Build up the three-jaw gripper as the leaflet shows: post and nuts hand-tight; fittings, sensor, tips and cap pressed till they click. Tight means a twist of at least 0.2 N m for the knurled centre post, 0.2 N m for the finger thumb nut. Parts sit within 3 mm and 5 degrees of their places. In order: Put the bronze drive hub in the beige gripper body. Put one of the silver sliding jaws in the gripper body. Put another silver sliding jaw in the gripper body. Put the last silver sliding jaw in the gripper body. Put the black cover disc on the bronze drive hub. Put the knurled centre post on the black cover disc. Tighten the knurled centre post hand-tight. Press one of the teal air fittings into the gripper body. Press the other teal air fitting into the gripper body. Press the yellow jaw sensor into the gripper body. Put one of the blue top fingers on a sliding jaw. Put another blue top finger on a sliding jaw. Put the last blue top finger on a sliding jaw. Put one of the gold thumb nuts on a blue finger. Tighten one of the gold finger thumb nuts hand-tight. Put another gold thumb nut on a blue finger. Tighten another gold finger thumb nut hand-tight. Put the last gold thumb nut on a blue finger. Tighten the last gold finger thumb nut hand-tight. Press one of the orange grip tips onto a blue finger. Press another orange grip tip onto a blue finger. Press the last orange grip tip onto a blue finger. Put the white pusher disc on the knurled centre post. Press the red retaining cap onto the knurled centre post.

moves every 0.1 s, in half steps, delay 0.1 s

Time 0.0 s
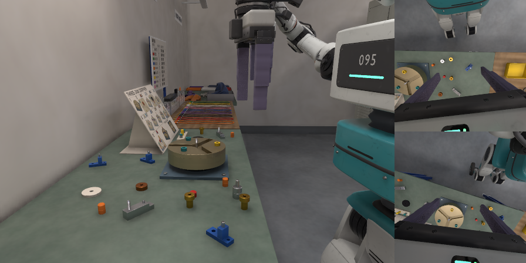C514 R550519473499600501509501400128e601480520 L530523392501600500506499400128e542473320

hold
B500500498
B500500494
B500500487
B500500481
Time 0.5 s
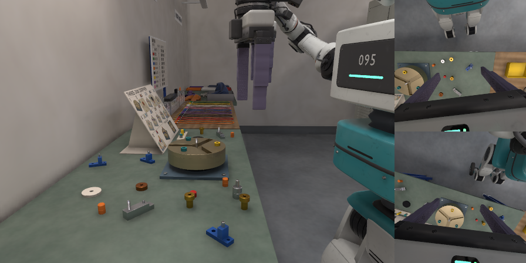C514 R551519474499600501508501400128e602480521 L530523393501600500505499400128e541473321

B500500474
R501500502 B500500468
B500500462
L501500502 B500500457
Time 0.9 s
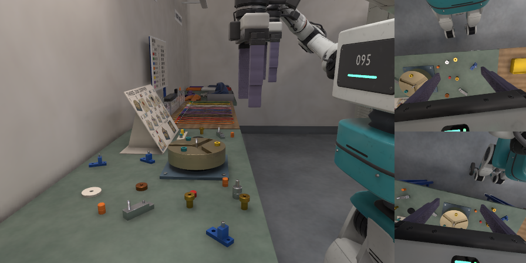C514 R559518479499600501499501400128e612480522 L530523401501600499496499400128e536473327

B500500451
B500500446
B500500441
B500500437
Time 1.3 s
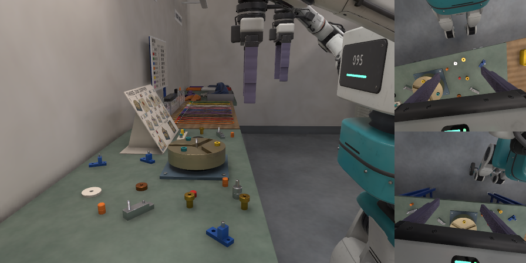C514 R574519488499600501484501401128e632481522 L534523415501600499481499402128e528473340

B500500433
L500500503 B500500429
R503500500 B500500426
B500500423
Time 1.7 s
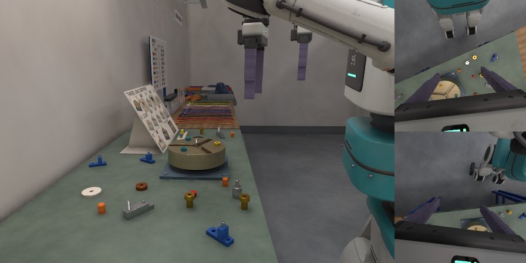C514 R596519495500600502464501407128e658481517 L541523432501600499461499408128e521473360

B500500420
B500500418
B500500417
B500500416
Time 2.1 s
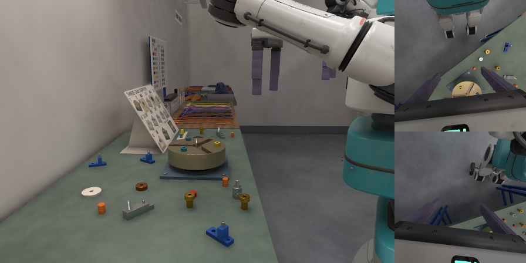C514 R623519498500600502442501418128e688481504 L555523450501600499439499420128e517473385

B500500416
B500500416
B500500416
B500500417
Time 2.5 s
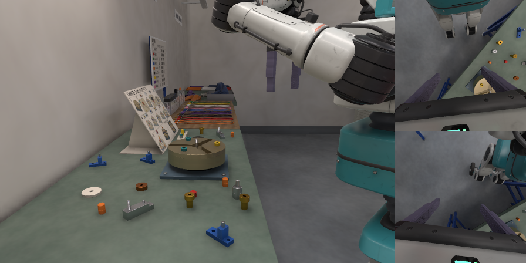C514 R651519494500600502423501436128e716481483 L573523465500600498421499438128e520473411

B500500418
B500500420
B500500423
B500500426
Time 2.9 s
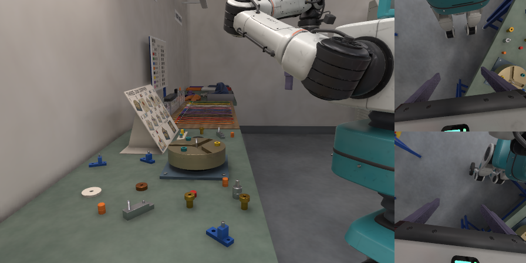C514 R676519483501600501410501457128e736481456 L593523474500600498408499460128e529473435

B500500430
B500500433
L499500498 B500500437
B500500442
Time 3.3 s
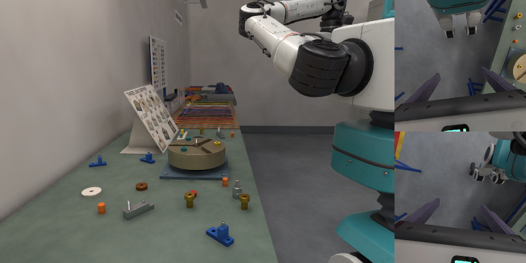C514 R695519469501600501403501477128e748481429 L612523478500600499402499480128e541473454

R498500501 B500500447
B500500452
B500500457
B500500463
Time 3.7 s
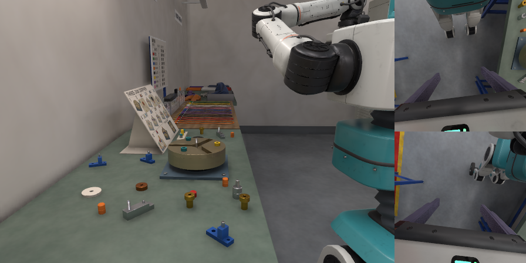C514 R707519457501600501400501492128e753481408 L626523478499600499400499496128e553473466

L498500501 B500500469
B500500475
B500500481
R498500501 B500500488
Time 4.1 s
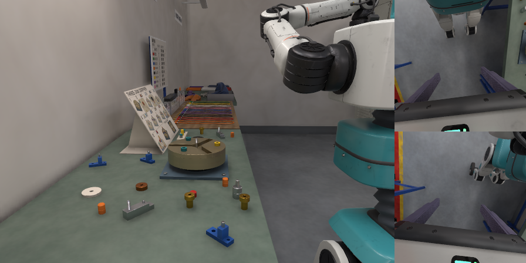C514 R713519449501600501400501501128e755481394 L634523477499600499400499505128e561473472

B500500494
B504500499
B514500500
B526500500
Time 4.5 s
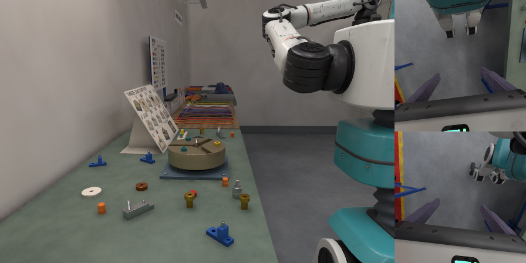C514 R713518449501600501400501503128e755480394 L636523479499600499400499506128e563473476

L500502506 B538500500
B548500500
B556500500
B561500500
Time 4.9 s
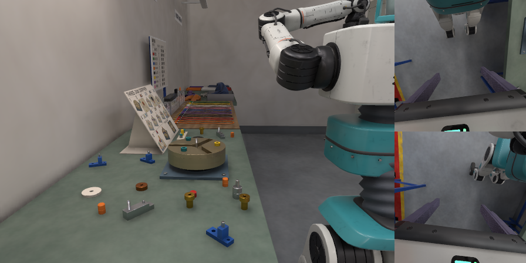C514 R714518466501600501400501503128e756480407 L636523496499600499400499506128e563473490

B564500500
B564500500
B561500500
B556500500
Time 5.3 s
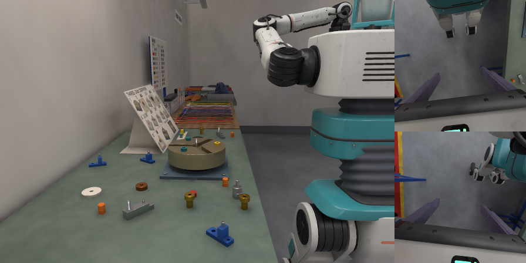C514 R716519494501600501400501503128e757480435 L638523524499600499400499506128e565473517

B549500500
B541500500
B530500500
B517500500
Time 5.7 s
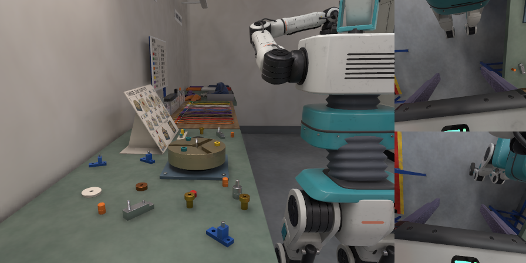C514 R717519515501600500400501503128e758480457 L639523545499600498400499506128e566473539

hold
B501500504
B501500510
B503500516
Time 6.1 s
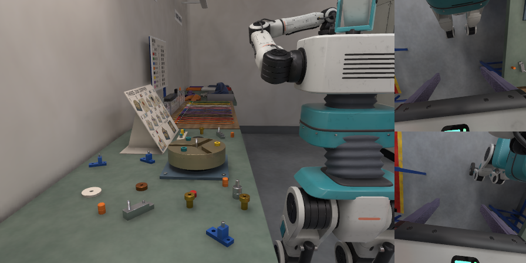C514 R716518518501600501400501502128e758480462 L638523547499600499400499505128e566473544

B504500522
R498500501 B506500529
B507500535
B507500540
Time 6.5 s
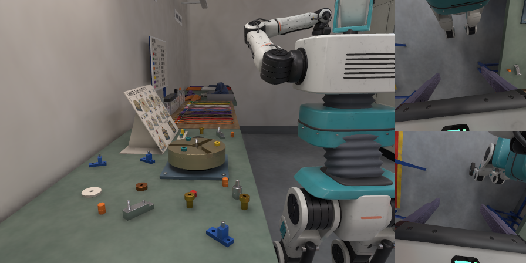C514 R712519527501600501400501495128e758480472 L632523550499600499400499498128e560473541

L498500501 B508500545
L499500498 B509501550
B510501555
B510501560
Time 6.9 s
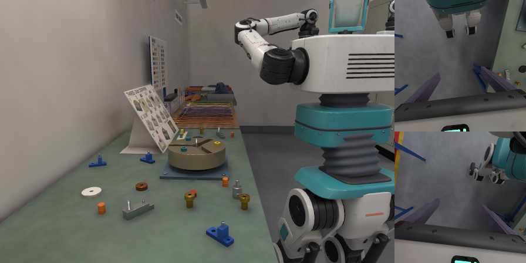C514 R699519544501600501402501478128e753480500 L616523554500600499402499481128e546473533

R498500501 B511500565
L499500498 B511500568
B512501572
B513501575
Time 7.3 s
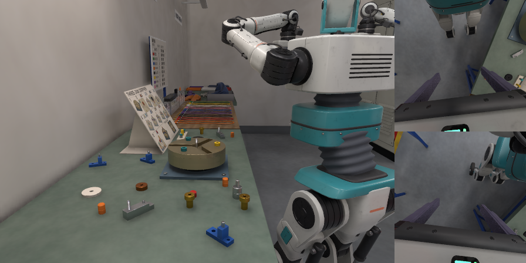C514 R682519561501600501408501461128e745479523 L599523555500600499407499464128e536473524

B514501577
B514501580
B514501582
B514501583
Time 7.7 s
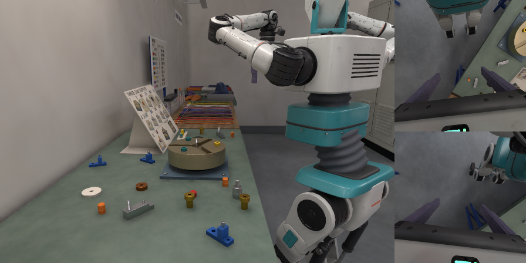C514 R655519578501600501420501440128e726479555 L576523553500600499418500443128e522473507

B514501584
B515501585
B515501585
B514501584
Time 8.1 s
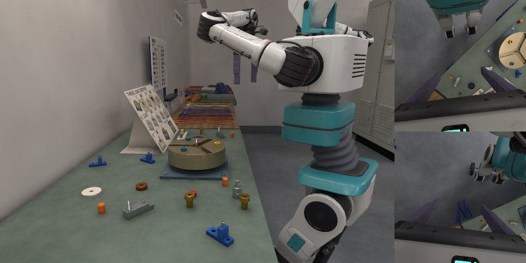C514 R623519588501600501438501422128e697479584 L552523543501600499435500424128e512473486

B514502583
B514501582
B514501580
B513501578
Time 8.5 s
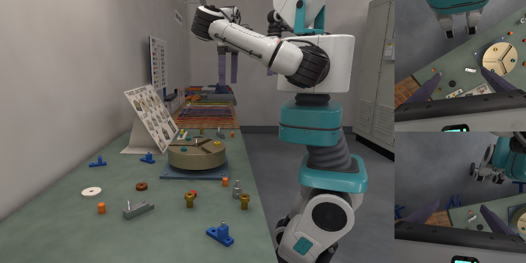C514 R590519590500600502459502409128e662479605 L533523529501600499456500410128e508473463

B513501575
B513501572
B512501568
B511501564
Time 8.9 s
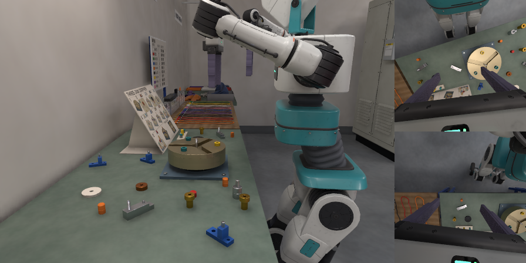C514 R560519584500600502481501402128e627479615 L518523512501600499478500403128e509473442

B510500560
B509500556
B509500551
B508500546
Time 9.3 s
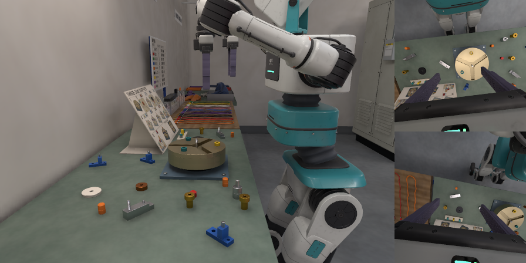C514 R539519575500600501499501400128e597479617 L510523497501600500495500400128e514473425

B507500541
R501500502 B506501535
B505501529
B504500523
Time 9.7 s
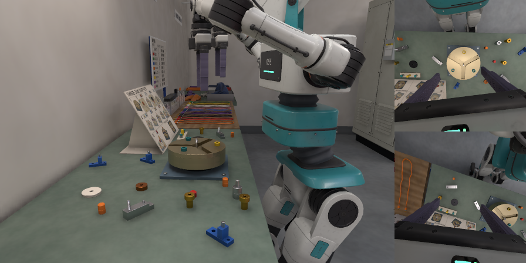C514 R525519567499600501511501401128e577480616 L506523486501600500507500400128e519473415

R501500502 L500500503 B503500517
B502500510
B501500504
hold
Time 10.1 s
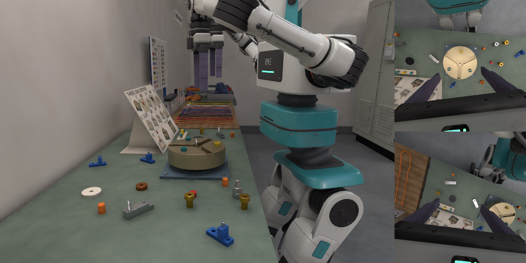C514 R521519564499600501515502401128e569480615 L505523482501600500512500401128e522473411

hold
L492506494500494500460
L482516481500486500460
L464536467500480500460
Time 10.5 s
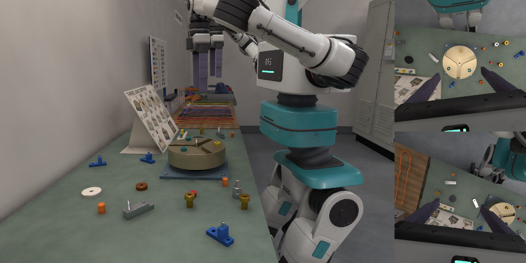C514 R521519564499600501515501401128e569480615 L503525480501600500517499401118e521474409

L450558456500476500460
L439576447500474500460
L434586440500472500500
L432590437500472500500
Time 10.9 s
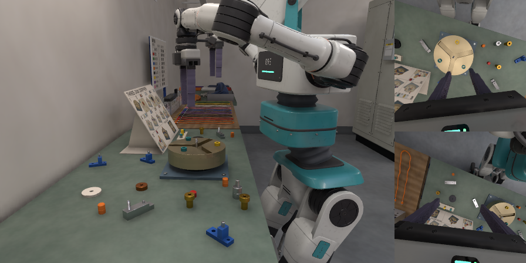C514 R521519564499600501515501401128e568480615 L493538471502600500533499406056e520480404

L432592437500474500500
L432592437500474503500
L432592437500474503500
L433594439500474500500
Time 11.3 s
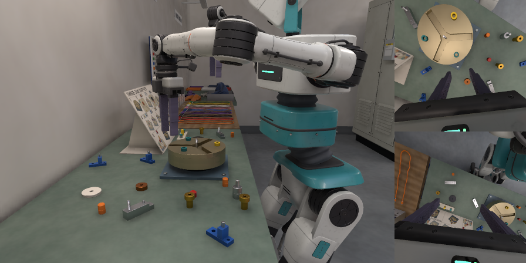C514 R521519564499600501515501401128e568480615 L475561457502600500554499416056e519494396

L434594440500474500500
L436588446500474503500
L444580453500476503500
L459562467500480503500
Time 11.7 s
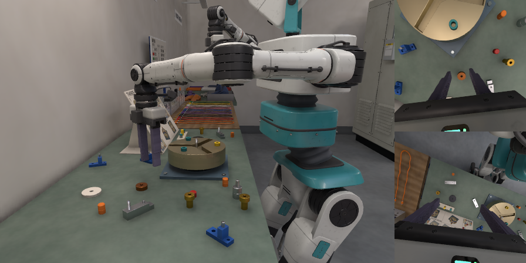C514 R521519564499600501515501401128e568480615 L463578446502600501567499426056e518502396

L472544476500484503500
L484528490500490503500
L493520498498494501500
L498514501
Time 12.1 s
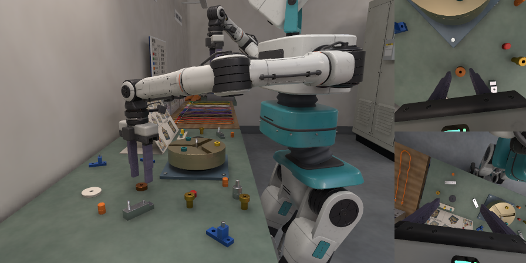C514 R521519564499600501515501401128e568480615 L458588442502600501575499433056e518508398

L499508498
hold
hold
hold
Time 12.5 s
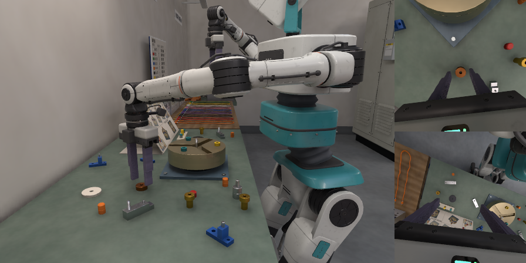C514 R521519564499600501515501401128e568480615 L458589442501600500575499434056e517509399

L500502500
L500504497
L499508496
L500510497
L500512500
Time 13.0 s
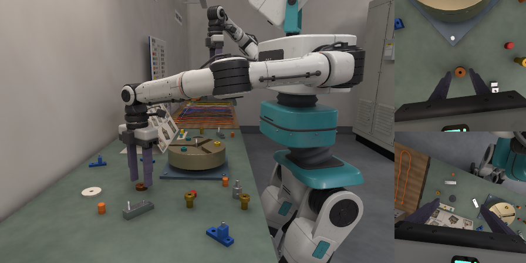C514 R521519564499600501515501401128e568480615 L457590441501600500575499434056e517510398

L500510500
L500510500
hold
L500502500
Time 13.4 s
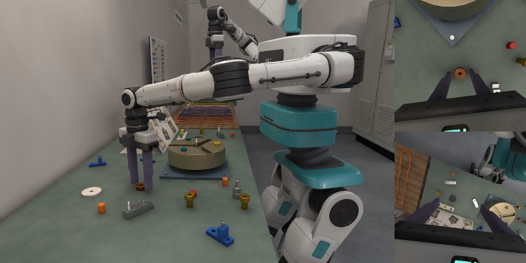C514 R521519564499600501515501401128e568480615 L458593441502600500575499434056e518511399

hold
hold
L500500500500500500460
L500500500500500500460
L500500500500500500460
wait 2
L500500500500500500460
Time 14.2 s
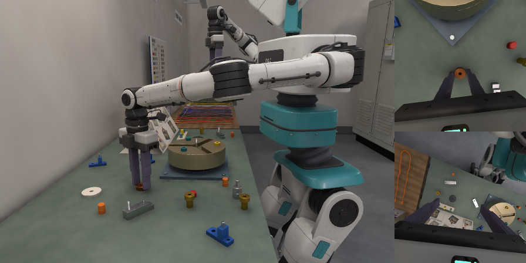C514 R521519564499600501515501401128e568480615 L457593441501600500575499434035e518511399

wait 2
L500494500
L501480502500502500500
L511460509500508500500
L529442528500518500500e501460486
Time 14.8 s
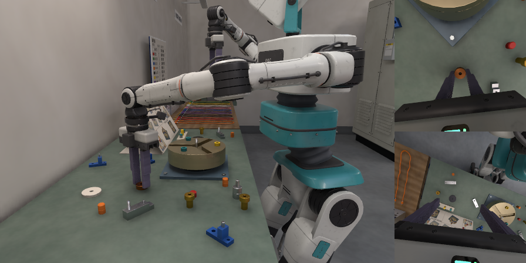C514 R521519564499600501515501401128e568480615 L458591441501600500575499434035e518510398

L550430550500526500500
L568430568502532499500
L577434579502534499500
L584442584499534498500
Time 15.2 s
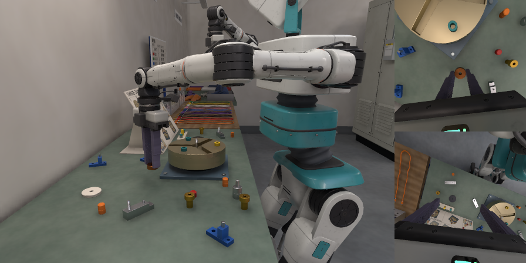C514 R521519564499600501515501401128e569480614 L468577451501600501561500421035e518501395

L585446588500534497500
L585450591500534497500
L582456588502534499500
L577466579500534500500
